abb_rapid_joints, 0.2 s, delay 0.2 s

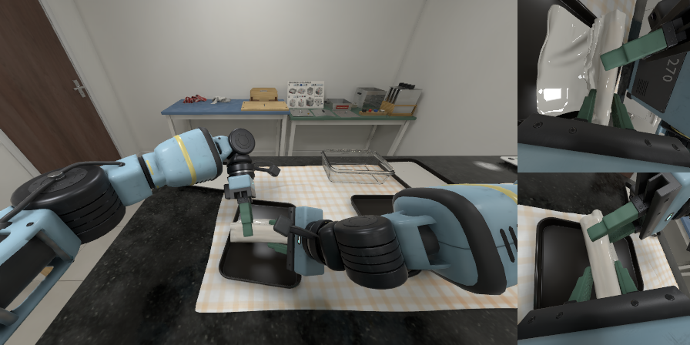R joints 132 40 -109 137 -140 53 22, 457 -36 56, 56 51 -65, 78 -8 62, 39. L joints 118 10 -91 62 133 -108 -31, 465 24 62, -71 -14 -69, -70 6 71, 27. Torso joints 383. Base. Head 0 35. Camera 211 0 403, 82 0 -57, 0 -100 0
T_ROB_R: MoveAbsJ [131.8,39.6,-108.6,136.6,-140.0,52.8,22.0], vmax, fine, tool0;
T_ROB_R: g_MoveTo 38.7;
T_ROB_L: MoveAbsJ [118.2,9.8,-90.8,62.3,133.0,-107.7,-31.0], vmax, fine, tool0;
T_ROB_L: g_MoveTo 27.3;
Set_torso [383.4];
Set_base [0.0,0.0,0.0];
Set_head [0.1,35.1];

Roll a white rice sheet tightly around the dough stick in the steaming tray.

T_ROB_R: MoveAbsJ [131.8,39.6,-108.6,136.5,-139.9,52.8,22.0], vmax, fine, tool0;
T_ROB_R: g_MoveTo 49.8;
T_ROB_L: MoveAbsJ [118.2,9.8,-90.8,62.3,133.1,-107.8,-31.1], vmax, fine, tool0;
T_ROB_L: g_MoveTo 25.5;
Set_base [0.0,-0.2,0.0];
